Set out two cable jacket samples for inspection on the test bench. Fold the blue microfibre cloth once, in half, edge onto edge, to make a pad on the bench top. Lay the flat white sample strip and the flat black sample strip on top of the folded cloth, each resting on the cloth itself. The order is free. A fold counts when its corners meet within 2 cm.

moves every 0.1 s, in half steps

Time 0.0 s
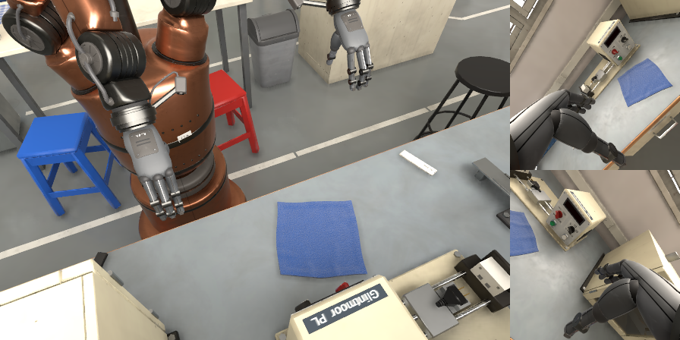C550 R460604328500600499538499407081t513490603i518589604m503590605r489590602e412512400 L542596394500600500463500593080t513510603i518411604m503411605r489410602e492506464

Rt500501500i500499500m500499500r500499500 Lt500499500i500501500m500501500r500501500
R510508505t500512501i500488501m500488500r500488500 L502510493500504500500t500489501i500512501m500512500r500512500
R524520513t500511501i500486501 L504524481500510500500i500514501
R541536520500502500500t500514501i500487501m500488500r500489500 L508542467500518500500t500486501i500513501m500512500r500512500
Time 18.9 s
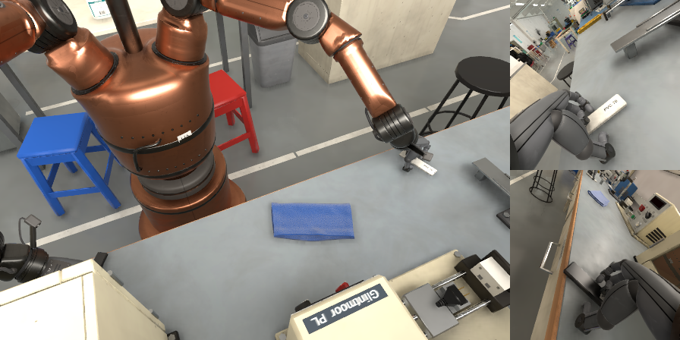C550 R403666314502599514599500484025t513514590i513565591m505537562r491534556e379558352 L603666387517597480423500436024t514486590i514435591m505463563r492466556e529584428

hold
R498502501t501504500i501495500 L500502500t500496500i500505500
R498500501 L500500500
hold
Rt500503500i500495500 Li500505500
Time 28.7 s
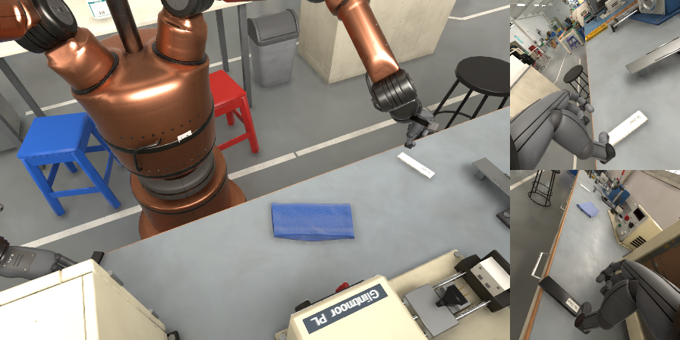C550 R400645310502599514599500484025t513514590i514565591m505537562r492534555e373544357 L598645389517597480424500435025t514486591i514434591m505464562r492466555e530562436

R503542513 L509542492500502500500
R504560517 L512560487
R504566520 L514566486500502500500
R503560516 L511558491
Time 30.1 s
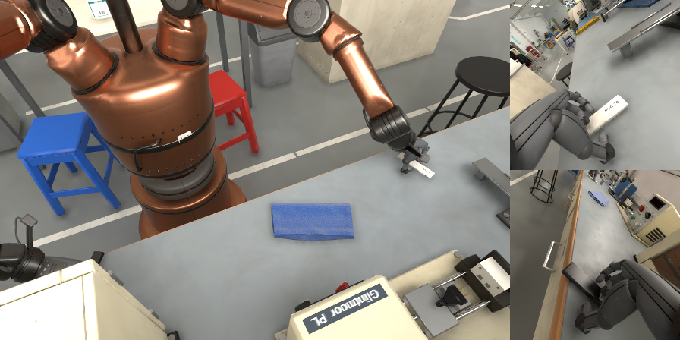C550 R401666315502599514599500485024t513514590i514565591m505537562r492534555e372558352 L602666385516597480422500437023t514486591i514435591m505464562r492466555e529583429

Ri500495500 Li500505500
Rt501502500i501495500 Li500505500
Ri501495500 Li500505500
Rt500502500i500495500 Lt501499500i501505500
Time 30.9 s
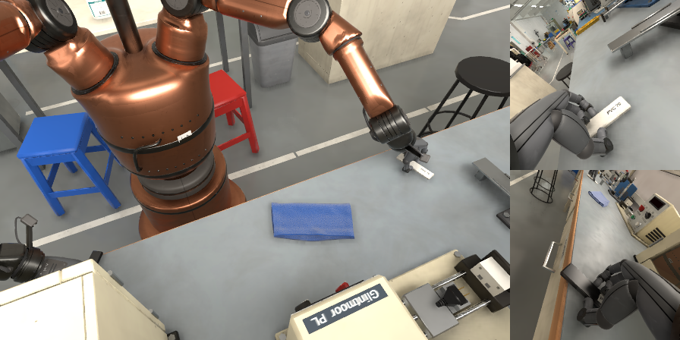C550 R401666315502599514599500485013t514520591i514555592m505537562r492534555e372558352 L602666386516597480422500437013t514480591i515445592m505464562r492466555e529583429

Rt500504498i501496497m500500497r500500497 Lt500496498i501504497m500500497r500500497
hold
Rt500504499i501494498m500500497 Lt500495499i501506498m500500497
Rm500500497r500500498 Lt500496499m500500497r500500498
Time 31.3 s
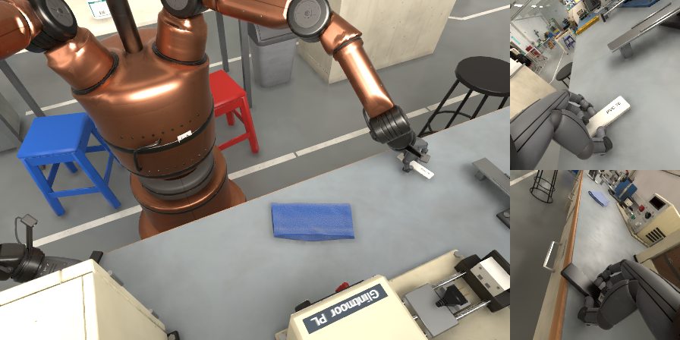C550 R401666315502599514599500485012t514522590i515555591m505537559r492534552e372558352 L602666385516597480422500437011t514478591i515445592m505463559r492466552e529583429

Rr500500498 Lr500500498
Rm500500497r500500498 Lm500500497r500500498
hold
Rm500500497r500500498 Lm500500498r500500498
R500494500 L500490500m500500498
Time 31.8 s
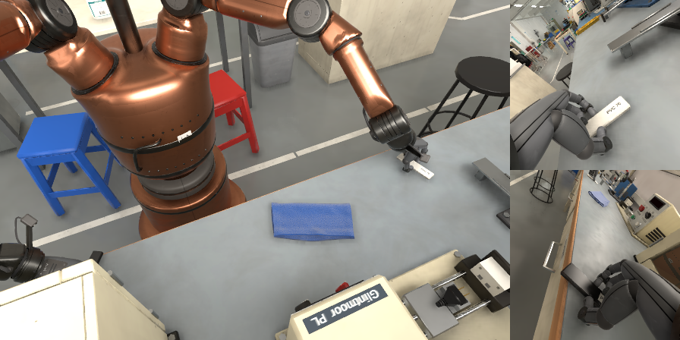C550 R401666315502599514599500484012t514522591i515555592m505537555r492534550e372558352 L602666385516597480422500437011t514478591i515445592m505463555r492466550e529583429

R500486500 L500476500
R498482501m500501498r500501498e490484506 L500458500m500499498r500499498
R498478501e492482506 L497444500500502500500
R500472500 L488442495500510500500
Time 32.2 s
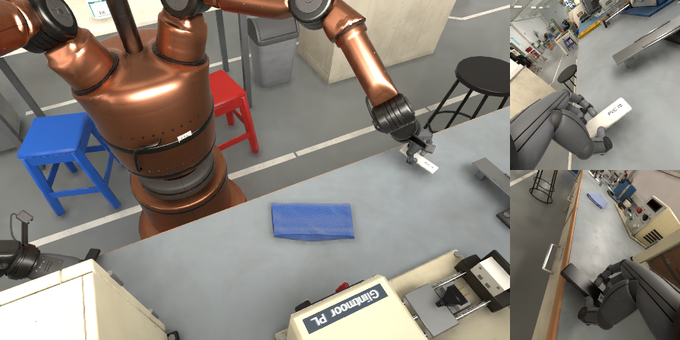C550 R401662315502599514599500484012t514522591i515555592m505538553r492535548e371555353 L601656385516596479421500438012t514478591i515445592m505463553r492465548e530576431

R503464500 L478450487500522500500
R501458502i501494498r500501499 L472470482501530502500r500499499
R507458505500504500500 L468486477501534502500
R520464512500510500500 L465496474500536500500
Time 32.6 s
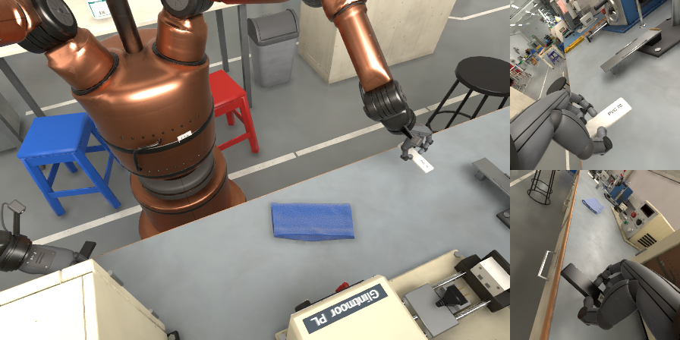C550 R402653315503599514598500482012t514522591i515555592m505538552r491536547e372548355 L595651381511597477409500458012t514478591i515445592m505462553r492464547e530565435

R534472518500514500500 L464500476500536500500
R544482521500518500500 L464500476500536500500
R548492522500522500500 L465498477500536500500
R548498522500522500500 L463500478498536501500
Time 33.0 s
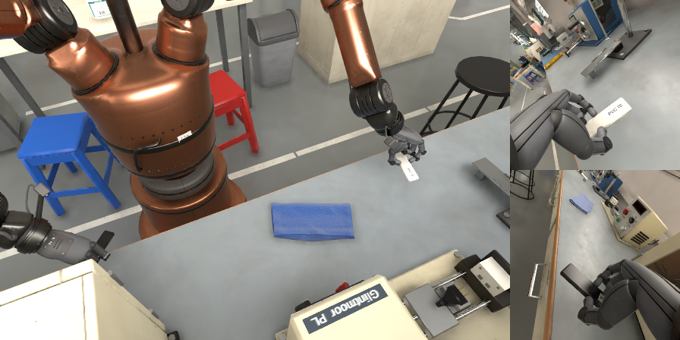C550 R412650320505599513595500468012t514522591i515555592m505538552r492536547e374541358 L586651375504597475401500485012t514478591i515445592m505462553r492464547e530559437

R546498524500522500500 L465500477498536501500e503490516
R548496525500520500500 L465500477500536500500
R548498525500520500500e487494503 L464500476500536500500
R548498522500522500500e482500500 L464500476500536500500
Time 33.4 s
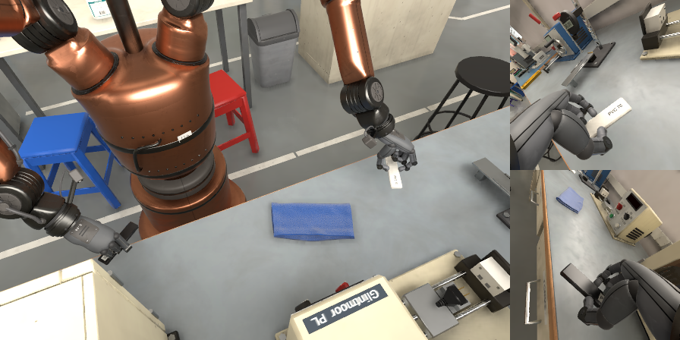C550 R423650325507599512588500453012t514522591i515555592m505538552r492536547e373539359 L578651370497597474401500512012t514478591i515445592m505462553r492464547e530557439

R546496524500522500500e498498501 L465498474500536500500
R547498528500520500500e538488507 L467498476500536500500
R549498527500522500500 L465500477500536500500
R549498524500522500500 L465502477501536502500
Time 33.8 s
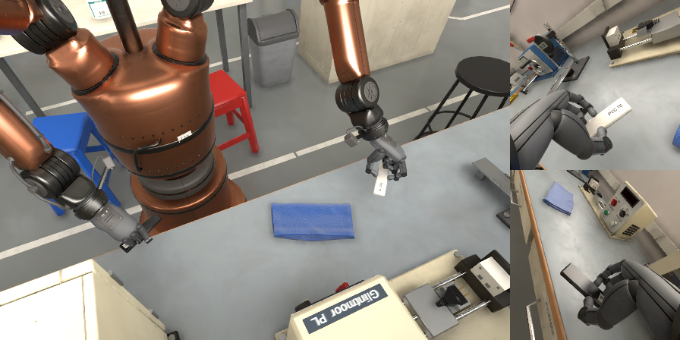C550 R434649330509599511580500439012t514522591i515555592m505538552r492536547e381537361 L570651365490597476408500539012t514478591i515445592m505462553r492464547e530556440

R546498521500522500500 L467500476501536502500
R545498522500522500500 L465498474500536500500
R546498524500522500500 L464498476498534501500
R549496524498524501500 L464498476498536501500
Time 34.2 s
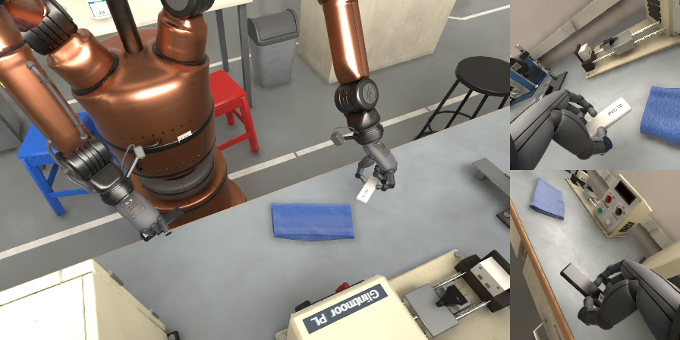C550 R444649335510599510568500427012t514522591i515555592m505538552r492536547e399533367 L562651359484597480422500562012t514478591i515445592m505462553r492464547e529555438

R548496522498524501500 L465498474500536500500
R546498524500522500500 L465500474500536500500
R546498524500522500500 L462500474500536500500
R548498522498522501500 L462500474500536500500
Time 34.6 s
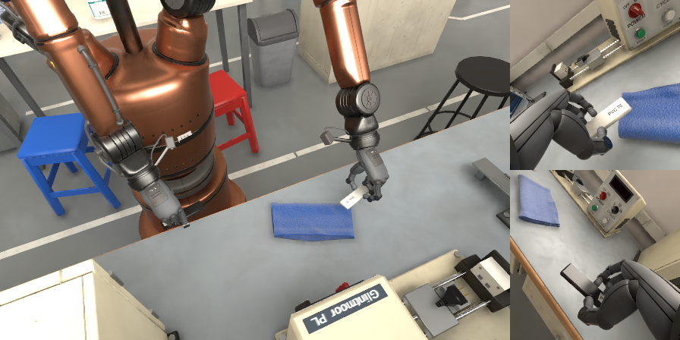C550 R455649340512599508555500416012t514522591i515555592m505538552r492536547e415532377 L554651354479597485442500581012t514478591i515445592m505462553r492464547e526553431

R549496524498522501500 L465498477500536500500
R548498525500522500500 L464498476500536500500
R546498524500522500500 L462500474500536500500e482504463
R548498522500522500500 L464500473500536500500e482508463
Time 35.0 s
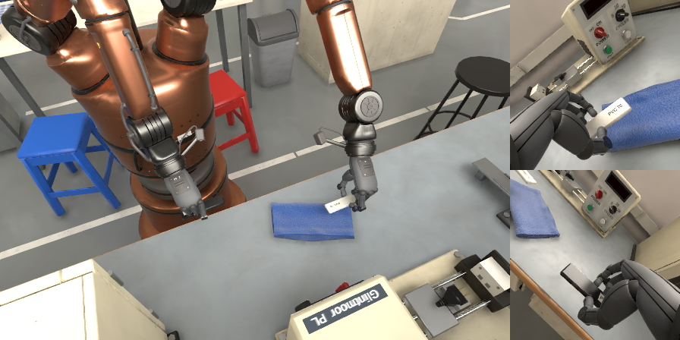C550 R466648345513599506540500408012t514522591i515555592m505538552r492536547e429533390 L546651348476597491466500594012t514478591i515445592m505462553r492464547e522553423

R549498524500520500500 L465498474500536500500
R549498524498522501500 L464500476501536502500
R548498525498522501500 L464502476500534500500
R546498524499520498500 L465512477500532500500
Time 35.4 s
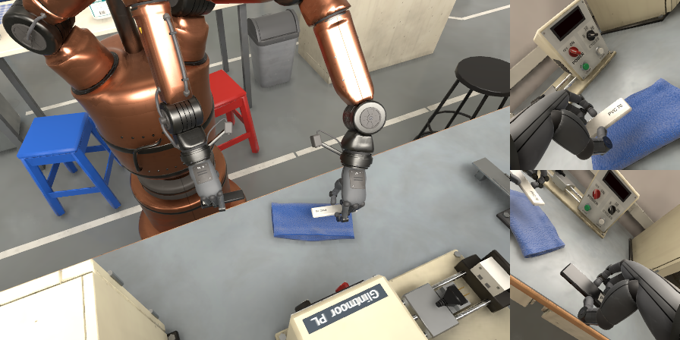C550 R477648351513599503525500403012t514522591i515555592m505538552r492536547e441538407 L538652343474597498493500600012t514478591i515445592m505462553r492464547e519557417

R545498522499520498500 L469522479500530500500
R540498519500518500500 L481536487500518500500
R534498518500516500500 L493544495500506500500
R524498513498512501500 L500540500
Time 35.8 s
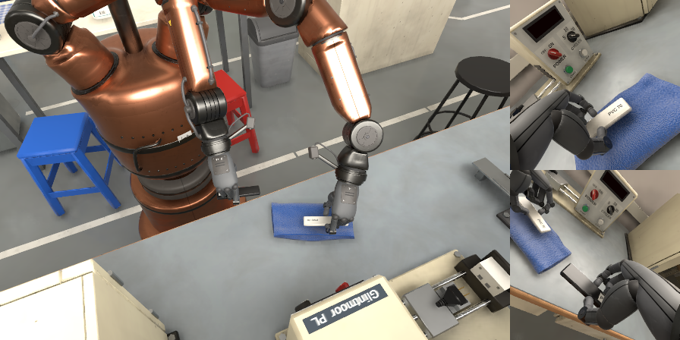C550 R485648355514599502512500401012t514522591i515555592m505538552r492536547e449545423 L535660341474597501504500600012t514478591i515445592m505462553r492464547e518565413

R518498509498508501500 L500530500
R510498505 L500516500
hold
L497502500
hold
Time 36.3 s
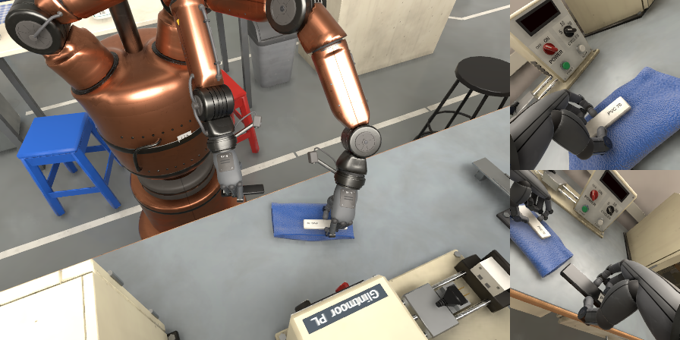C550 R487648355514599501509500400012t514522591i515555592m505538552r492536547e451549429 L535663341474597501504500600012t515478591i515445592m505462553r492464547e519569412

L498502501500502500500t500497498i501504498
Lt500499499i500502499
Lt500501500i500499500
Lt499504501i499497500
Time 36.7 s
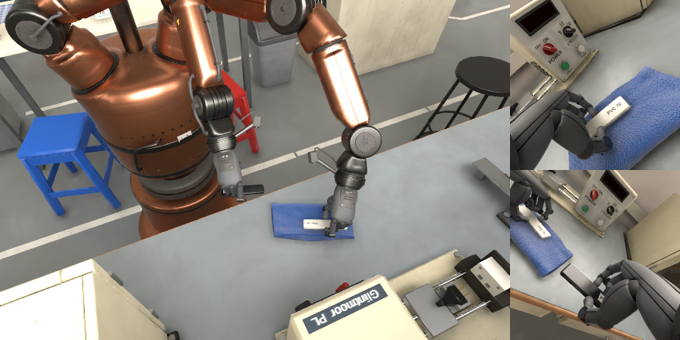C550 R487648355514599501510500400012t514522591i515555592m505538552r492536547e451549429 L535663341474597501505500600012t515478591i515445592m505462553r492464547e519569412

Lt499506500i499495500
Lt499508501i499492500m500501504r500501504
Lt499503499m500501506r500502506
Li500497500m500501506r500502507
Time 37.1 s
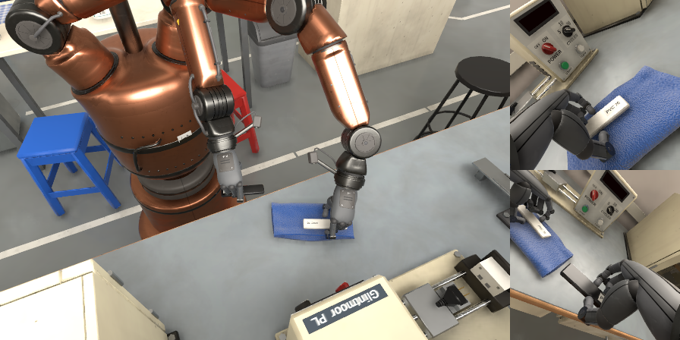C550 R487648355514599501510500400012t514522591i515555592m505538552r492536547e451549429 L535663341474597501505500600022t514486591i514437592m505463556r492465550e519569412

Lm500500505
Lt500499500m500500504r500500503
hold
Le508504509
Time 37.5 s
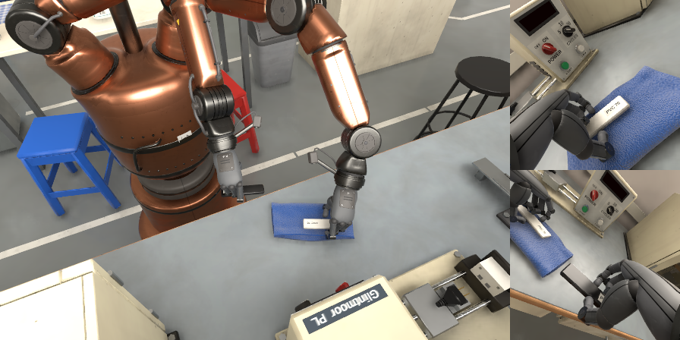C550 R487648355514599501510500400012t514522591i515555592m505538552r492536547e451549429 L535663341474597501505500600021t513484590i514437592m505464562r492466555e519569412

Lr500500501e518510521
L500500500e522514529
L500500500e518512527
Le516514525
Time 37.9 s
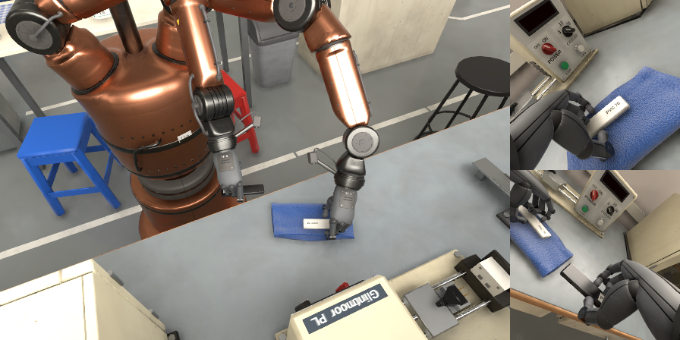C550 R487648355514599501510500400012t514522591i515555592m505538552r492536547e451549429 L535663341474597501505500600021t513484591i514437592m505464562r492466555e523572417

Le515516521
Le515518524
Le514518522
Le513520525
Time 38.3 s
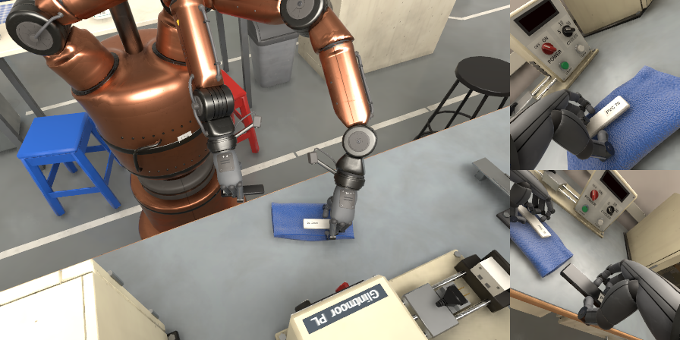C550 R487648355514599501510500400012t514522591i515555592m505538552r492536547e451549429 L535663341474597501505500600021t513484591i514437592m505464562r492466556e526575422

Le512520524
L500498500e511520519
L500480500e507498518
L498454501e505468512
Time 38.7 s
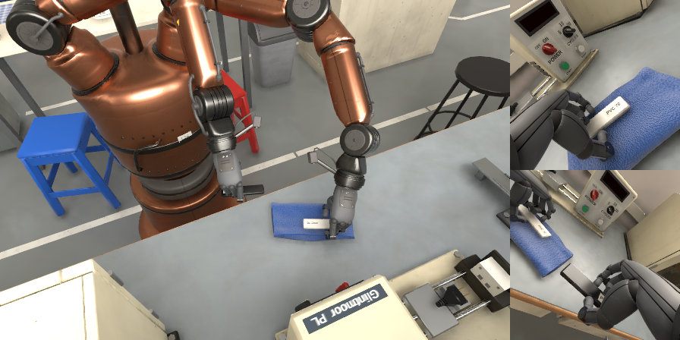C550 R487648355513599501510500400012t514522591i515555592m505538552r492536547e451549429 L535662341474597501505500600021t513484591i514437592m505464562r492466556e528578427

L508434506e504452515
R500500500 L517428511e504452517
R519500497500502500500 L545436525e508466528
R542504494502506499500 L568450540
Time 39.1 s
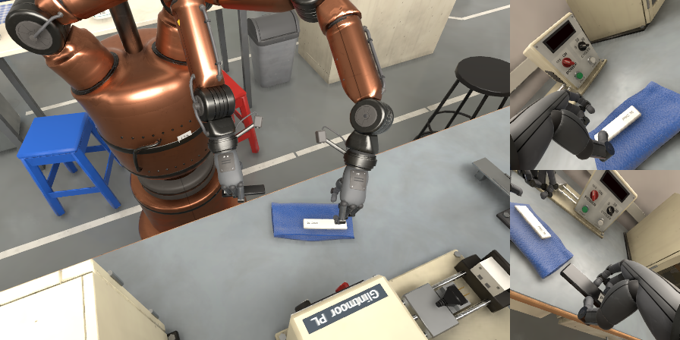C550 R488648355514599501509500400012t514522591i515555592m505538552r492536547e451551430 L540648344474597501505500600021t513484591i514437592m505464562r492466556e530569431

R565506490502508499500 L584462550
R583506487500510500500 L588466551
R592508485500512500500 L587466550
R593510487499512498500 L583468548
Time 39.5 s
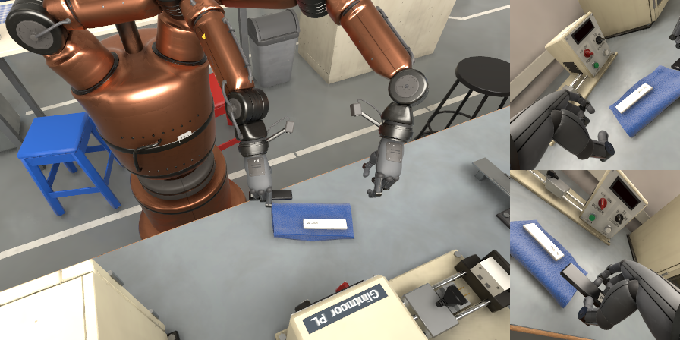C550 R505649352514599500501500400012t514522591i515555592m505538552r492536547e456569432 L559640354474597501505500600021t513484591i514437592m505464562r492466556e532570436

R579520488499510498500 L565476540
R562532492500506500500 L549482530
R536540496 L527488516
R514544498
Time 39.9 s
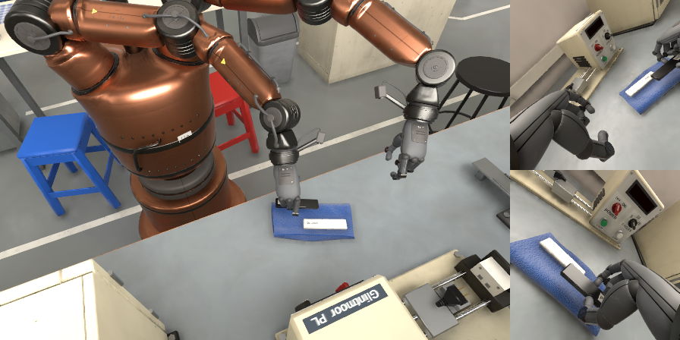C550 R519656350513599499496500400012t514522591i515555592m505538552r492536547e456585422 L570636361474597501505500600021t513484591i514437592m505464562r492466556e532574435

R503536500
R501530502
R500516500
Rt500505498i501493497
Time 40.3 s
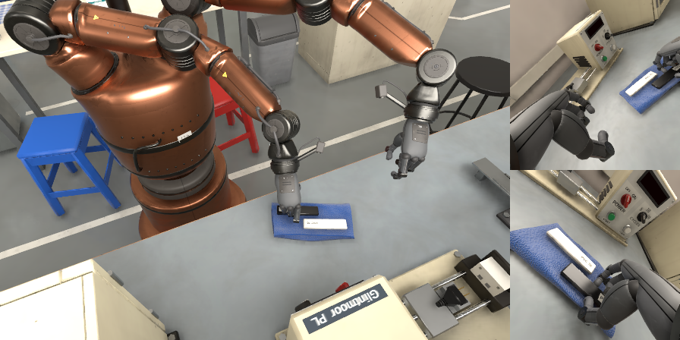C550 R519663350514599499496500400012t514522591i515555592m505538552r492536547e455590420 L570636361474597501505500600021t513484591i514437592m505464562r492466556e532574435

R498500501
hold
R500498500500502500500i501493498
R500498500t500503499i501496498m500500502r500500502
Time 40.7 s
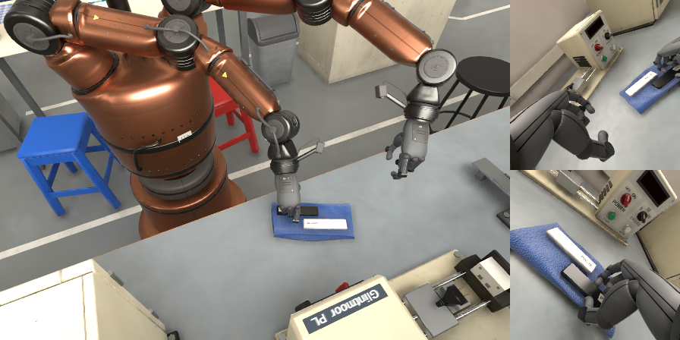C550 R519663350514599499496500400012t514522591i514555592m505538552r492536547e455590420 L570635361474597501505500600021t513484591i514437592m505464562r492466556e532574435

Rt500498499i500502499m500500505r500499504
Rt499495501i499507499m500499509r500497506
Rt499494500i499508500r500498506
Ri499506500r500500505
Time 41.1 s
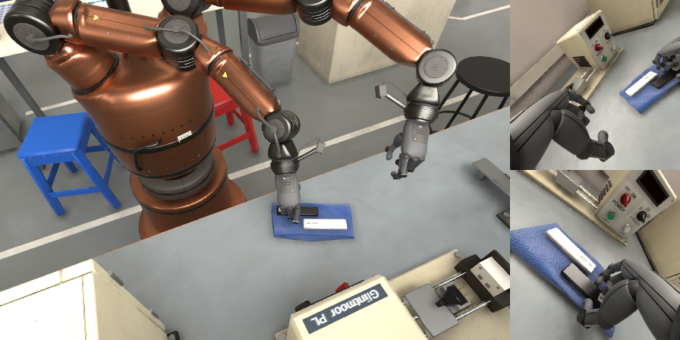C550 R519663350514599499495500400018t513518591i514561591m505537560r492533552e455590420 L570635361474597501505500600021t513484591i514437592m505464562r492466556e532574435

Rm500500502r500500503
hold
Rr500500501
Ri500499500
hold
Re500490494
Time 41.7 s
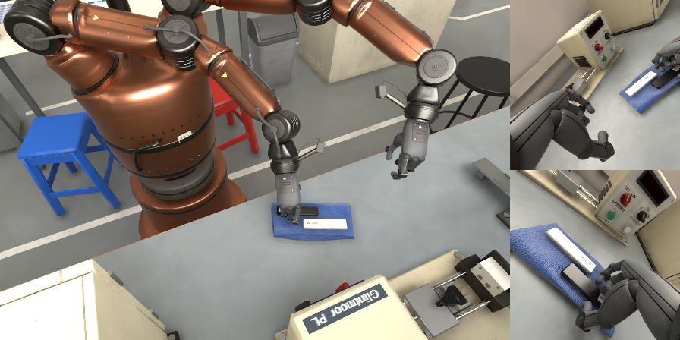C550 R519663350514599499495500400022t513515591i514563591m505537562r492534556e455590420 L570635361474597501505500600021t513484591i514437592m505464562r492466556e532574435

hold
Re501484489
hold
R500488500e501474492
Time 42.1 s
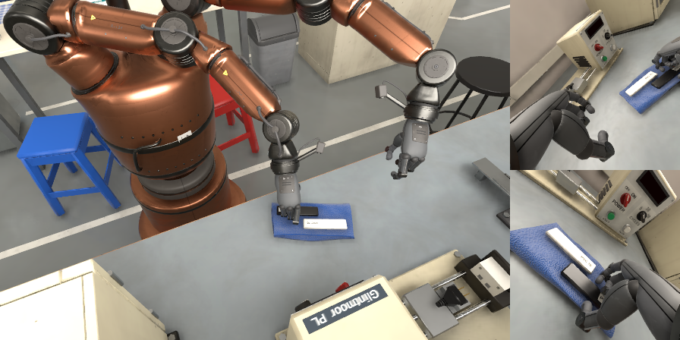C550 R519663350514599499495500400022t513515591i514562591m505537562r492534556e455587418 L570636361474597501505500600021t513484591i514437592m505464562r492466556e532574435

R498470501
R498450501
R497440505
R488434510
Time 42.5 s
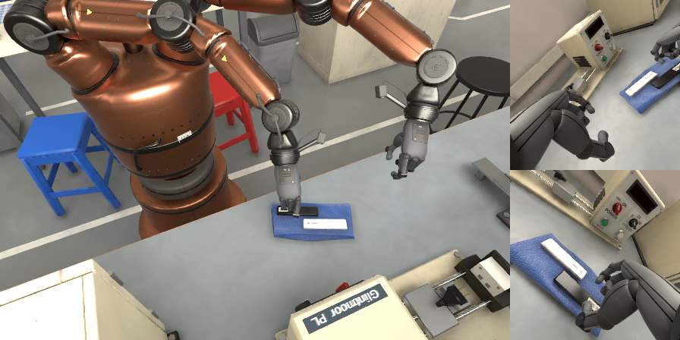C550 R519653350514599499495500400022t513515591i514562591m505537562r492534556e456578420 L570635361474597501505500600021t513484591i514437592m505464562r492466556e532574435

R471434522
R457438533
R451446541
R453456540
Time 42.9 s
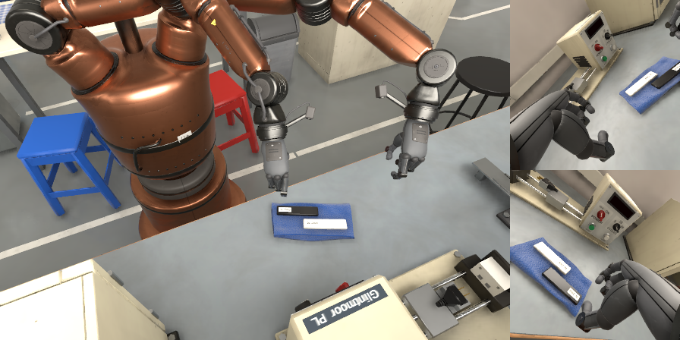C550 R511640357514599499495500400022t513515591i514562591m505537562r492534556e454561431 L570635361474597501505500600021t513484591i514437592m505464562r492466556e532574435

R462468529
R477482517
R491492508
hold
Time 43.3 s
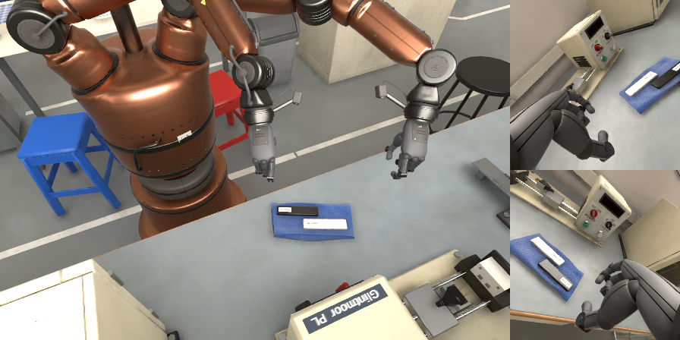C550 R505636362514599499495500400022t513515591i514562591m505537562r492534556e452554437 L570635361474597501505500600021t513484591i514437592m505464562r492466556e532574435

hold
hold
hold
hold
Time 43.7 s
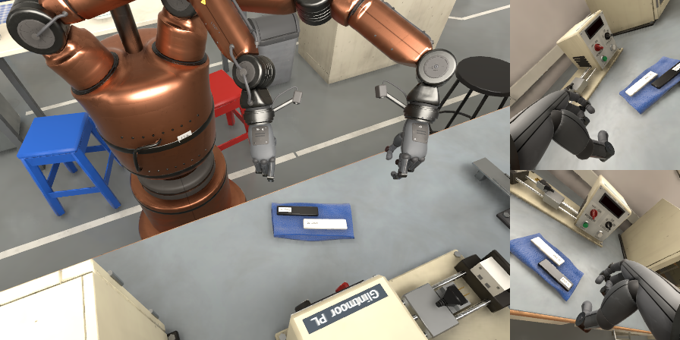C550 R505636362514599499495500400022t513515591i514562591m505537562r492534556e452554437 L570635361474597501505500600021t513484591i514437592m505464562r492466556e532574435

hold
hold
hold
hold
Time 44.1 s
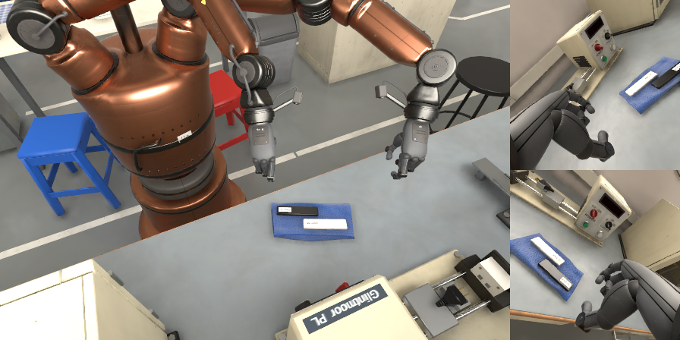C550 R505636362514599499495500400022t513515591i514562591m505537562r492534556e452554437 L570635361474597501505500600021t513484591i514437592m505464562r492466556e532574435

done
